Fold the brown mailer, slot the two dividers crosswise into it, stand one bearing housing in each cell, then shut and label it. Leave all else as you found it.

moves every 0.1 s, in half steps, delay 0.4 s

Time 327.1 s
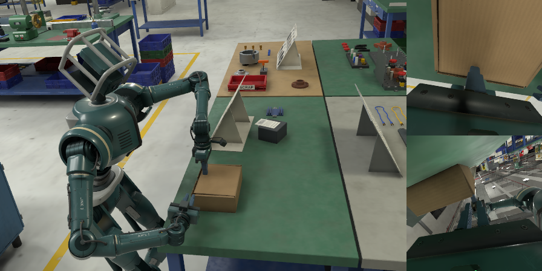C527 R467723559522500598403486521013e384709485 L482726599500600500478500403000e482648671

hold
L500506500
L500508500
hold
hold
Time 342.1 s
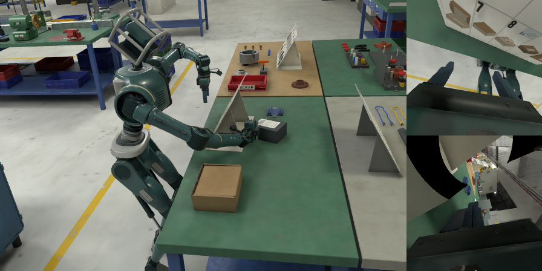C527 R552726715543505590502400505000e477694620 L488705759500600500487500401090e452651826

hold
hold
hold
R499484497e505486491
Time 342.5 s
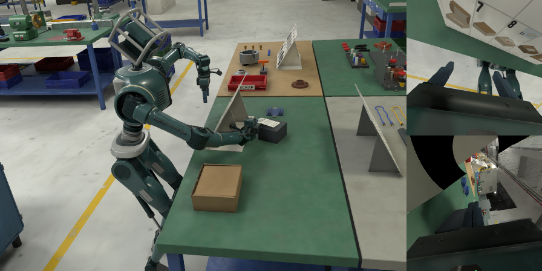C527 R552723714543505590502400505000e477692618 L488705759500600500487500401090e452651826

R500470496e507478483
R501464494e505478482
R500466491e502478480
R490466469e494472460
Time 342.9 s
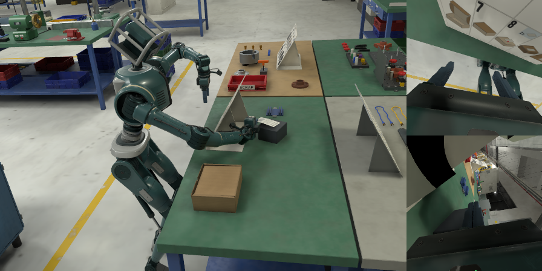C527 R552722714543505590502400505000e477692618 L488705759500600500487500401090e452651826

R477472442496498503500e483466436
R471470429495498502500e476460427
R470472433496498503500
R483482461
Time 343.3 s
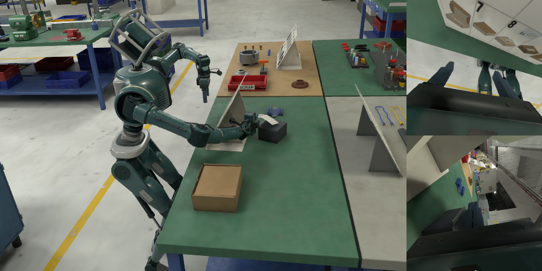C527 R552714712543505590502400505000e478687614 L488705759500600500487500401090e452651826

R495494488500498500500
hold
hold
R486496467498496499500
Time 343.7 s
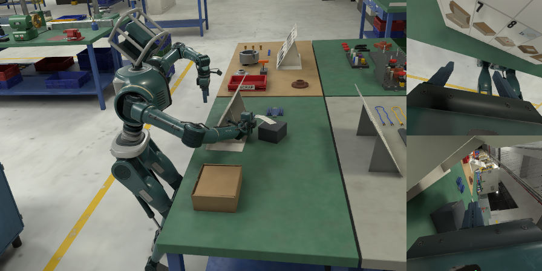C527 R546708698542509590504400508000e474679599 L488705759500600500487500401090e452651826

R473492433498494499500
R466490420497494501500
R466490424497492501500
R465490423498492499500
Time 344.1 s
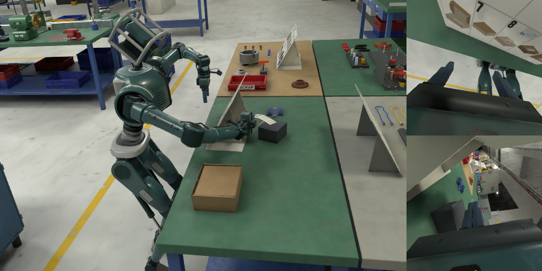C527 R545708697541509591504400508000e473678598 L488705759500600500487500401090e452651826

R463490422496492498500
R465488422496492500500e459464459
R469488424497492501500e462466465
R469490424498494499500e458472468
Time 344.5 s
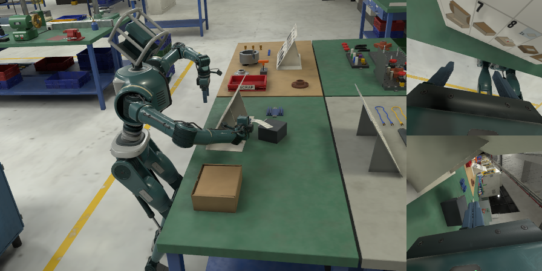C527 R538706680536510593503401510000e466671587 L488705759500600500487500401090e452651826

R465492423498492499500
R458498420496490500500
R452504417494488499500
R449504415494486499500
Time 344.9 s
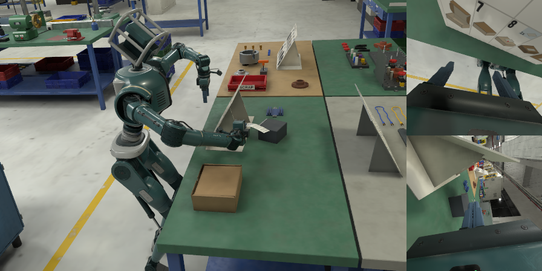C527 R531703663532512594502401512000e456664578 L488705759500600500487500401090e452652826

R449504415494486499500
R451504416494486499500
R449504419496486500500
R450502417496486500500e467492489 Le501500498
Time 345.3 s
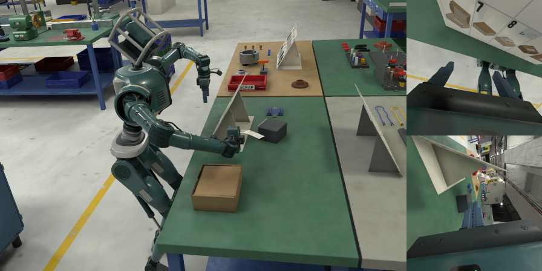C527 R521703645525515596500401516000e446660571 L488705759500600500487500401090e452651826

R451500418494486499500
R449498419494486499500
R447502423494486499500
R452510435494488499500
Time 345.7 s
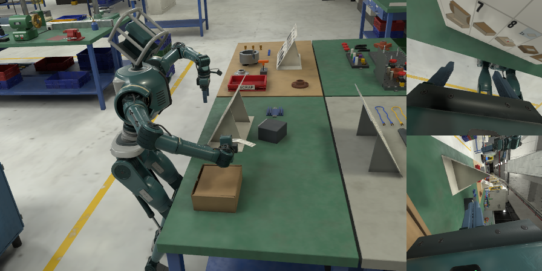C527 R510704627515519597498402520000e435659567 L488705759500600500487500401090e452651826

R460516448493490501500
R463518452492490502500
R463516452491490500500
R464516453491490500500
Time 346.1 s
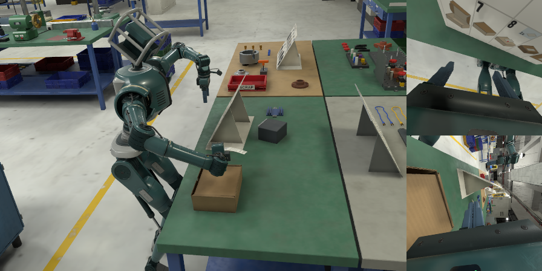C527 R498704609506524597495403524000e428659565 L488705759500600500487500401090e452651826

R469516453493492501500
R468518455493492501500
R469518458493492501500
R480512475495494502500
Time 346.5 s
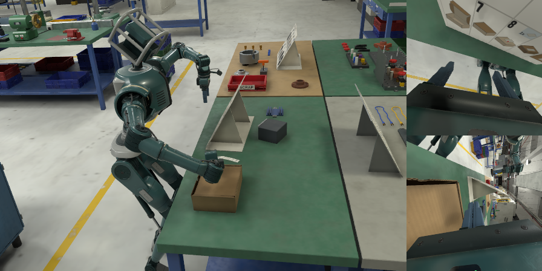C527 R490707599499530595493405530000e425659564 L488705759500600500487500401090e452651826

hold
hold
R502500501
hold
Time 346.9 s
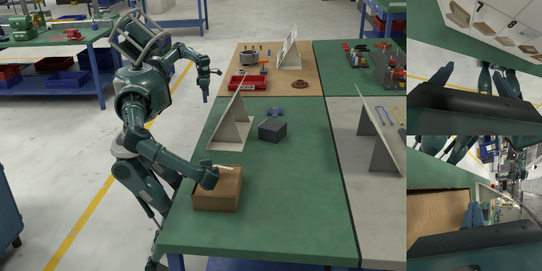C527 R483711589494535594492406534000e424660564 L488705759500600500487500401090e452651826

R502510501496500500500
R502520501492500498500
R502522501490500497500
R504522502491500500500
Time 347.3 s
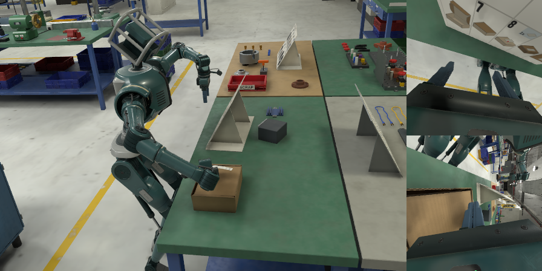C527 R483711589493535593492407535000e424660564 L488705759500600500487500401090e452651826

R502518501493500501500
R501514498493500501500
R500512496
R500512496496500500500
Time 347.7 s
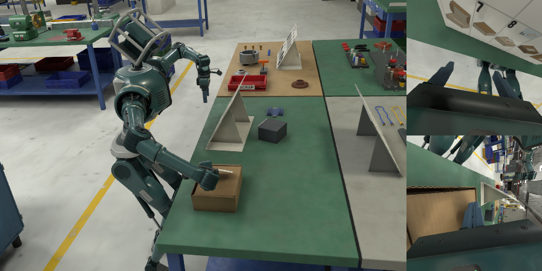C527 R483715589494541591491409540000e424660564 L488705759500600500487500401090e452651826

R498512495495500502500
R497512496
R499508497497502501500
hold
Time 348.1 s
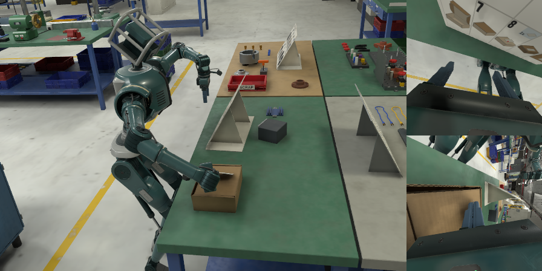C527 R484719589493544589491410544000e425660564 L488705759500600500487500401090e452651826

hold
hold
R497500501500502500500
R495500502500506500500
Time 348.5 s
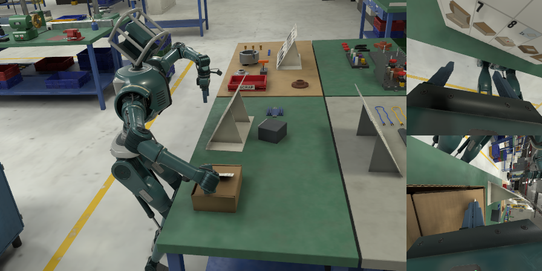C527 R483721588494547588492412546000e425661564 L488705759500600500487500401090e452651826

R493500501500510500500
R496500500500510500500
hold
hold
